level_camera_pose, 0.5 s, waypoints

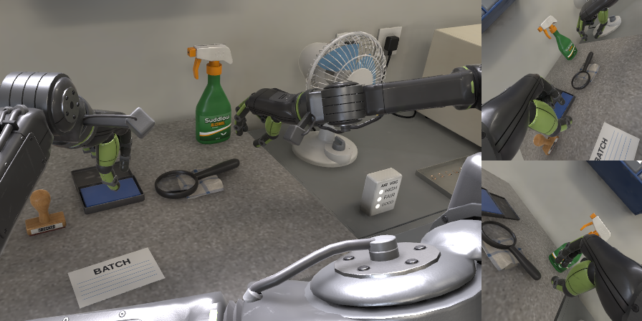R 39 438 809, -28 88 38, -74 -45 49, 24, tips 15 28 124, 23 67 126, 6 66 125, -10 41 66, -21 39 60. L -165 390 584, 3 98 17, -16 18 -97, 13, tips 15 -27 124, 15 -66 125, 6 -44 74, -10 -40 66, -22 -39 59. Camera 531, 2 52 85, 100 -4 0
R510610452472588538426455549024t500500500i500500500m500500500r500500500l500500500 L459597396503598517484518403013t500500500i500500500m500500500r500500500l500500500

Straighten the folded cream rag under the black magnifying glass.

R523614461443562554427432501024 L459597396503598518484518403013i499500500m500500501l500499500
